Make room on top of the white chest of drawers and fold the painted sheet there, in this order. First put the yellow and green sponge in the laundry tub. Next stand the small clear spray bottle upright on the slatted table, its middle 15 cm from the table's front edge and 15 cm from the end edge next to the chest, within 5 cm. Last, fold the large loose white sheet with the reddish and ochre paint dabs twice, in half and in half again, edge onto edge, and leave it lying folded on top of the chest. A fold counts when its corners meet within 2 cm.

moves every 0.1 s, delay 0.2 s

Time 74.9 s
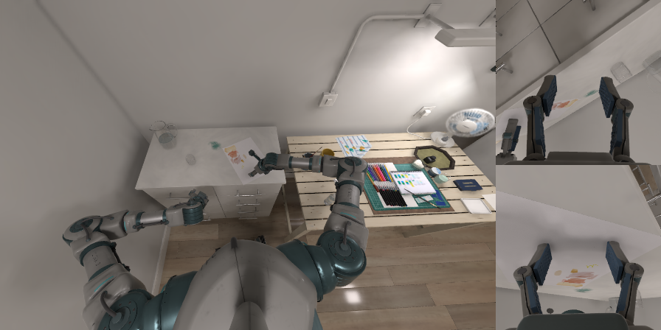C557 R513711371465590527439500421069e600634326 L443691326481576562420451534055e377640273 E485558

R505499503500483500500e499495502 L503512496509504516500
R504499503501483500500e497496503 L503511496509504515500
R503499503501483499500 L503511495508504515500
R502499503500483499500 L504511495508504515500
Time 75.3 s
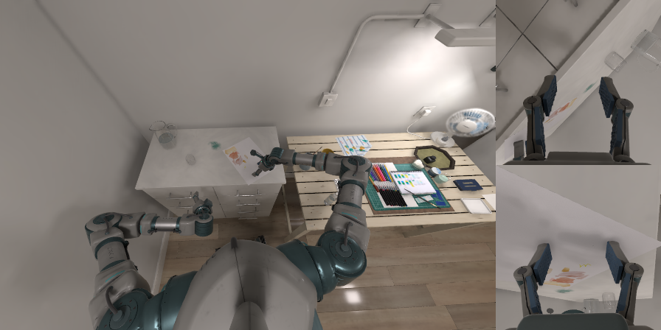C557 R516711373459590517461500408069e601631325 L444697325469560573436429531055e384647277 E485558

R500500502500483500500 L504511496509504515500
R499499502501483500500 L503511495509504516500e515520500
R498499502501484499500 L503510494509504515500e512524493
R496499501500483499500 L503511494509504515500e512523492
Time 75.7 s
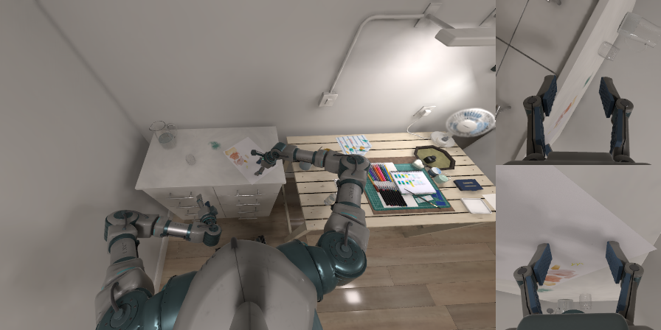C557 R516711374456590506486500401069e599631326 L445703323462542582457413524055e391653281 E485558

R494499500500483500500 L504511495508504515500e512521493
R494499501501483500500 L504510496508504515500e511520491
R493499500501483499500 L506509496508504514500e510519490
R492499500501484499500 L508508497507504512500e510518490
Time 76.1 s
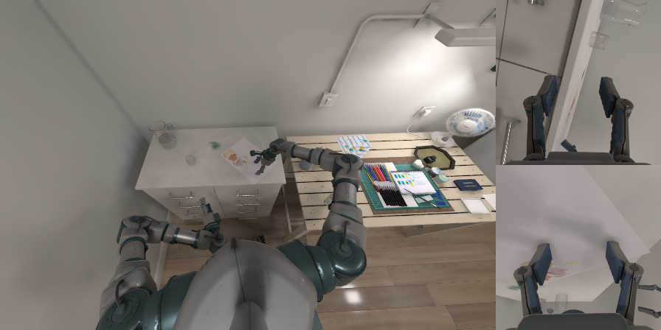C557 R515711375456590495512500401069e595633328 L447708321460521589480403514055e397663278 E485558

R492499499500487500500 L513505501504503507500e511516492
R493499499500491500500 L516502504502501502500e511514494
R496499499501495500500 L512500503e508509496
hold
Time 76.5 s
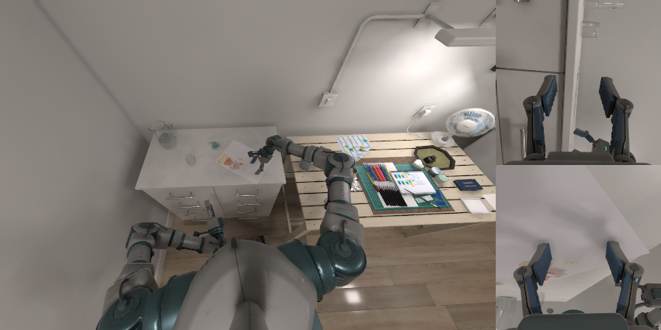C557 R512711375458590485534500406069e588635331 L451712321462506592498400505055e402671274 E485558

hold
hold
hold
hold
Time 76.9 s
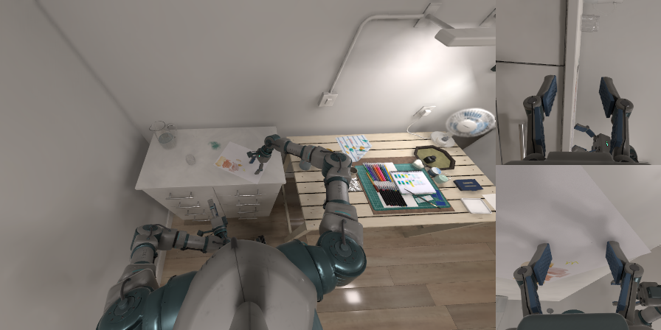C557 R511711375459590483539500408069e587635332 L454712322462505593498400505055e403673273 E485558

L498499499
hold
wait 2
R501492499500501499500
R502485499500503499500
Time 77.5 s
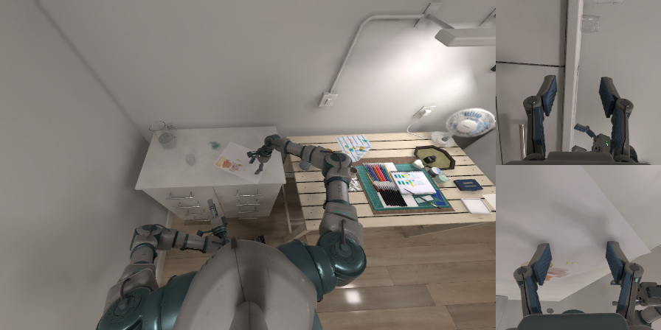C557 R511711375459590483539500408069e587635332 L454712322462505593498400505055e403673273 E485558

R503487500500509500500
R504494499500514501500
R506497500500517501500
R507498500500518500500
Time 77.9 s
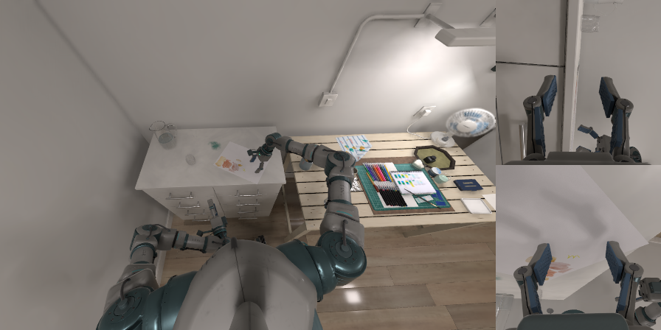C557 R512708376459590485533500405069e589633331 L454712322462505593498400505055e403673273 E485558

R507498500500518500500
R506498500500517500500
R506498500500517501500
R507499500500518501500
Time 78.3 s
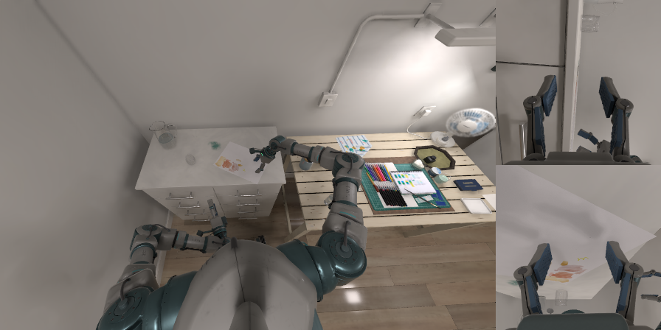C557 R515707376456590497506500400069e596631328 L454712322462505593498400505055e403673273 E485558

R507499500500518500500
R507498501500517500500
R507499500499516500500e505495498
R506500499499515500500
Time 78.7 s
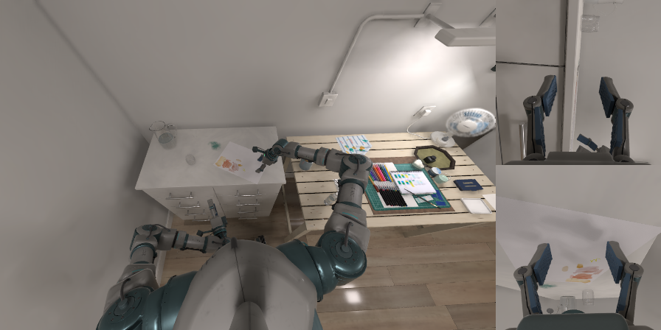C557 R518707377456590508480499402069e600630326 L454712322462505593498400505055e403673273 E485558

R504501500500511500500
R502503499500507500500
R501508499
R500510499
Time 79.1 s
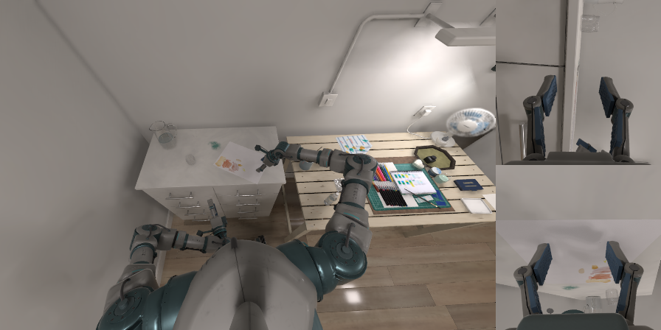C557 R521708377459590517459498409069e603628324 L454712322462505593498400505055e403673273 E485558

R499506499
R500501499
R501501501500497499500
R502501503500493499500 L500499500
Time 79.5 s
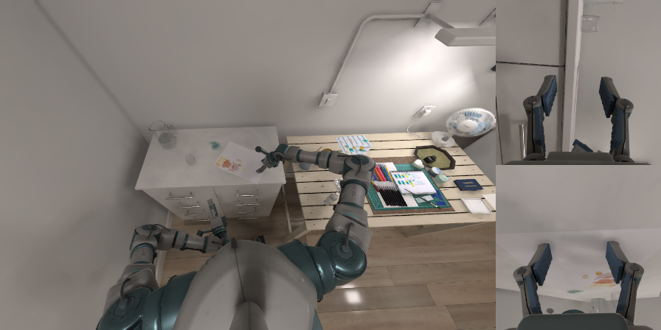C557 R521711378459590518456498410069e602630325 L454712322462505593498400505055e403673273 E485558

R502501505501489500500
R501501506501485500500
R500501505500484499500
R499501503500484499500
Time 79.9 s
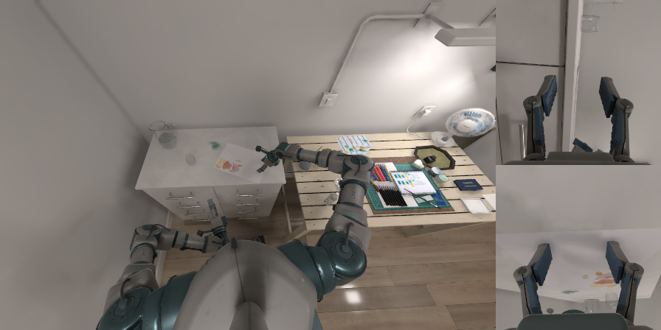C557 R522711379458590514465498406069e602630325 L454712322462505593498400505055e403673273 E485558

R497501500501483499500
R495501498501483499500
R493501497500484500500
R491501496500484500500
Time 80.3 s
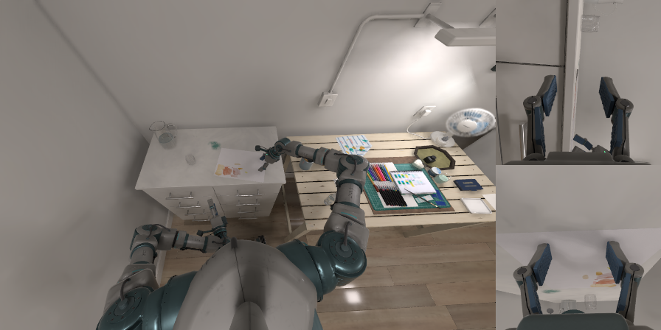C557 R522711381456590504488498401069e598632327 L454712322462505593498400505055e403673273 E485558

R489501494501483499500
R487501492501483499500
R485501491500483500500
R484501490500484500500
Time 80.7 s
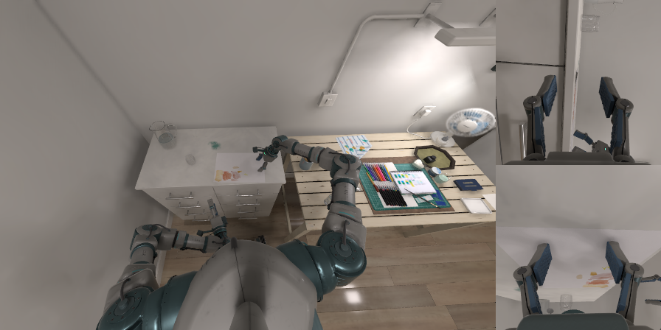C557 R518711380456590493513499401069e593634329 L454712322462505593498400505055e403673273 E485558

R486501490500487500500e485499506
R490501491500491500500e488499505
R494501494500495500500e493501502
Re496503501
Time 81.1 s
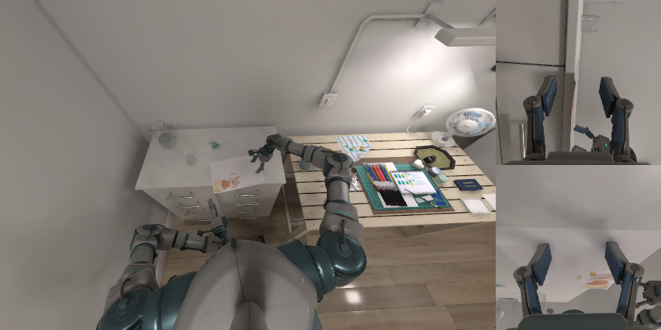C557 R513711377459590484534499406069e587634332 L454712322462505593498400505055e403673273 E485558

hold
hold
R499501497500498500500 L501499503
R499501497500496500500 L502499506e501503497
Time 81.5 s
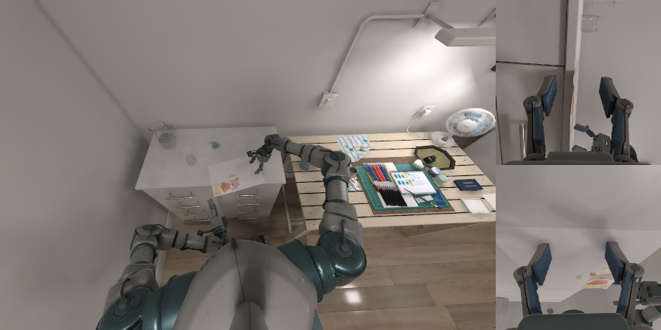C557 R511711376459590482538499408069e586634332 L454712322462505593498400505055e403673273 E485558

R499501497500495499500 L504499510e501506493
R499501497500495499500 L504499511e503507493
R499501496500495500500 L505499511500500500500e504506495
R500501496500496500500 L505499511e504505497
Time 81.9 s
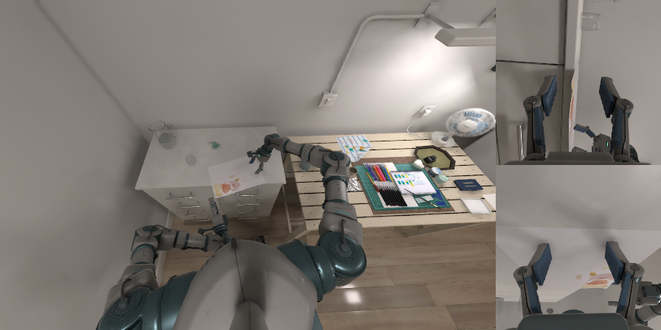C557 R511711376461590480542498409069e585634333 L455712325462505592498400505055e404675272 E485558

R500501497500497500500 L504499509e503504497
R500501497500498500500 L502499505e502503497
L501499502e501502498
hold
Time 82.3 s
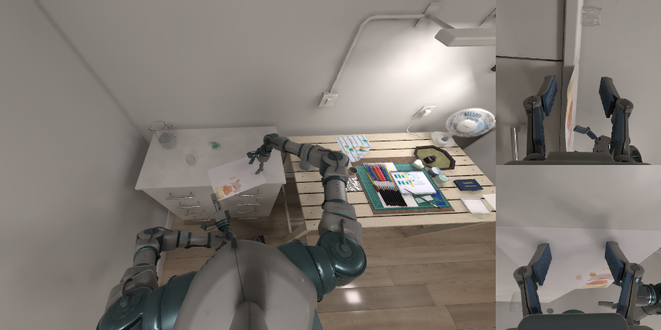C557 R511711375462590478547499412069e584634333 L457712330462505592498400505055e406677270 E485558

hold
hold
L500499506e501502498
L500499514500500500497e503504496
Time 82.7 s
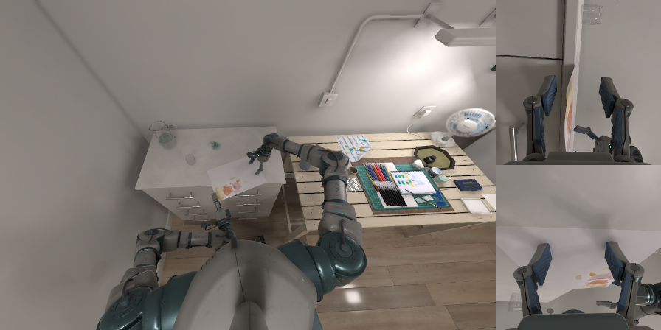C557 R511711375462590478547499412069e584635333 L458712331462505592498400505055e406678269 E485558

L500499518e504502500
L501499518500500500496
L501498517
L501498514
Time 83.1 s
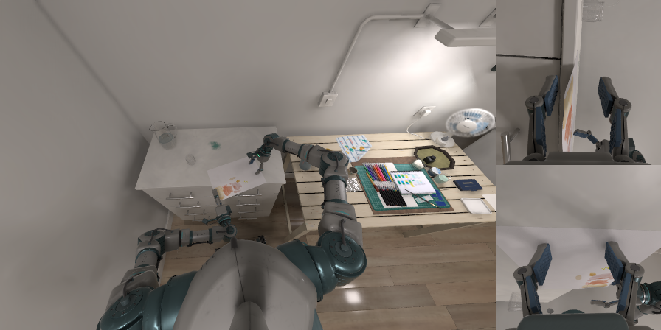C557 R511712375462590478548499412069e584635333 L458713337462505592498400505050e407679269 E485558

L500499508
hold
hold
L499499499500500500460
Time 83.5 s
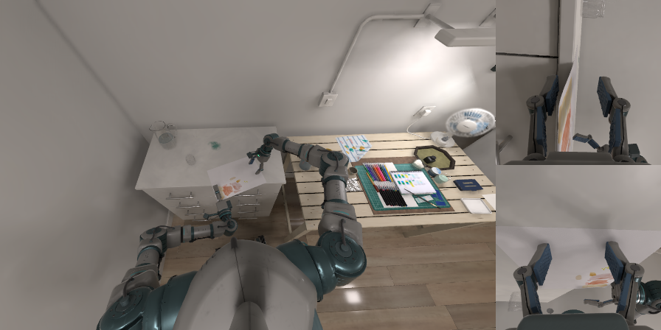C557 R511711375462590478548499412069e584635333 L458713343462505592498400505050e409678271 E485558

L499499499500500500460
L500498499500500500460
L500498499500500500460
hold
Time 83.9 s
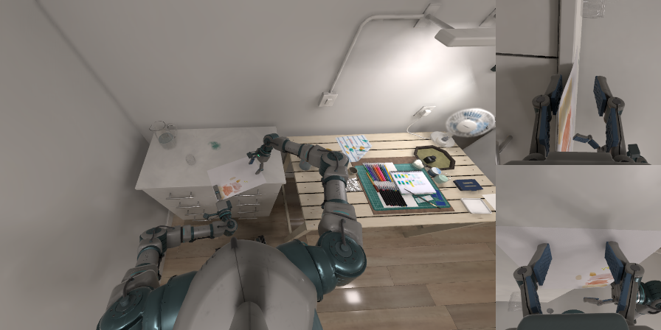C557 R511711375462590478548499412069e584635333 L458713343462505592498400505032e409678271 E485558

hold
hold
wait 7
L500494499497501507500
L500489499494502513500
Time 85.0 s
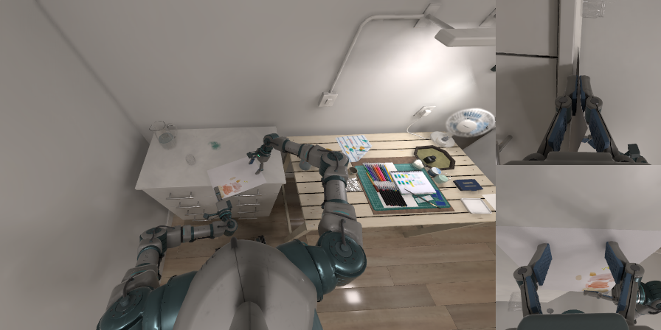C557 R511711375462590478548499412069e584635333 L458712343462505592498400505001e409678271 E485558

L500487500493502515500
L501487500494501516500
L501487500494501517500e500490512
L502488500493501516500e500489512
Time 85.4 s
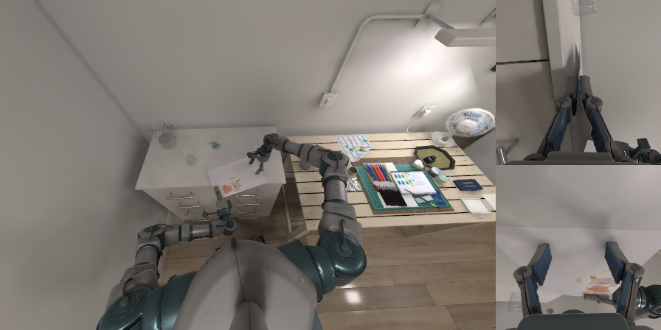C557 R511711375462590478548499412069e584635333 L458709343463506593514402512001e407676273 E485558

L502488500493501516500e500493508
R499500498 L502487500493501517500e499499501
L502488500493501518500e499501499
R498500498 L502488501493501517500e500502498
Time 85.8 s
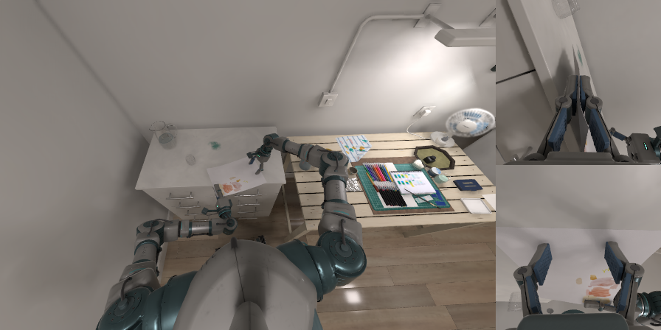C557 R511712375462590478548498412069e584635333 L459704343463506593538410521001e407672277 E485558

R497500498 L502488501493501517500e500499502
R496500498 L502488501493501518500e501499502
R495500499 L502489502493501518500e501500500
R495500499 L502490502492501517500e501502498
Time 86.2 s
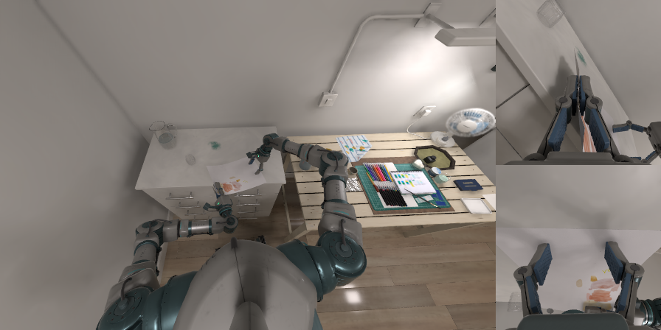C557 R511711375462590478548498412069e584634333 L460699344463507593560426530001e406672277 E485558

R495500498 L503489502492501517500e501502499
R495500498 L503490502493501518500
R494500498 L503490502493502518500e502495506
R494500498 L503490502493502517500e502499502
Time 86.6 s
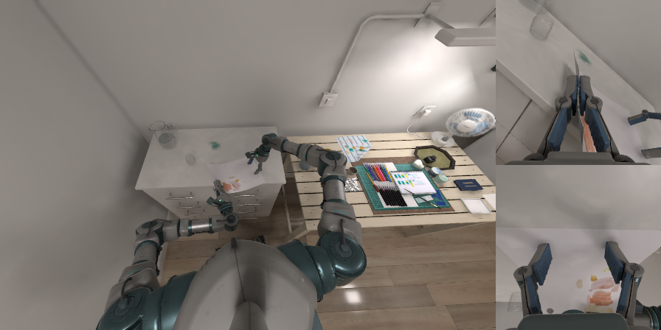C557 R509711375462590478548498412069e582635333 L462695345462508592578449536001e407673276 E485558

R494500498 L504490503493501517500e504499504
R494500498 L506490503493501518500e506500504
R494500498 L506491504492501518500e506501503
R494500498 L507493503492502517500e506498505
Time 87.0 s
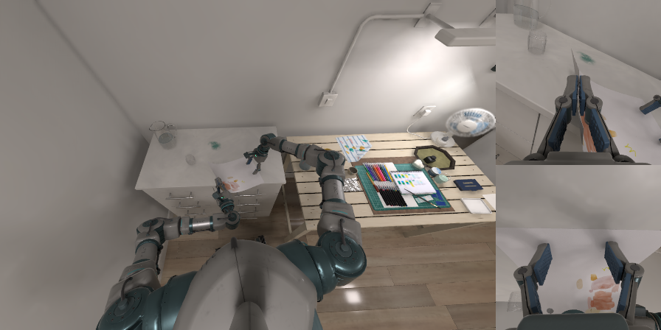C557 R507711375462590478548498412069e581635334 L464691346462508592589475538001e408672278 E485558

R494500498 L507495503493502517500
R493500498 L507496504493502517500
R493500498 L508496505493501516500e509500505
R494500498 L509496505492501516500e510503503
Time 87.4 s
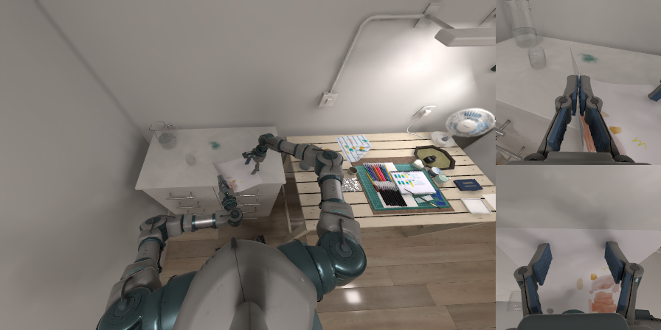C557 R505712375462590478548498412069e579635334 L467689348462508592593504537001e411671281 E485558

R494500498 L511497505492502517500
R494500498 L511496506493502517500
R494500498 L512497506493502516500
R495500498 L513497506493502516500
